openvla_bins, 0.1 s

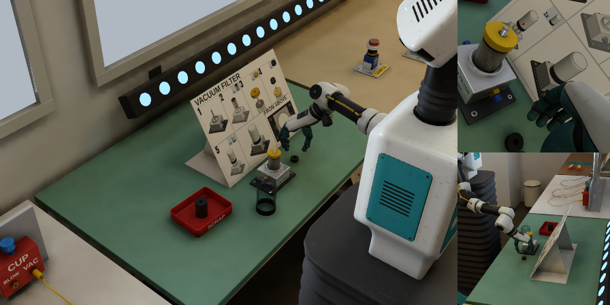R 217 -18 1795, 1 79 62, -99 -10 13, 40, tips 15 20 125, 21 75 125, 4 74 125, -13 76 121, -27 77 109. Base. Camera 1161, 0 -78 -62

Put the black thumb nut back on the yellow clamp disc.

128 130 130 128 128 128 106 128 128 128 128 128 128 128 128 128 128 128 128 128 128 128 128 128 128
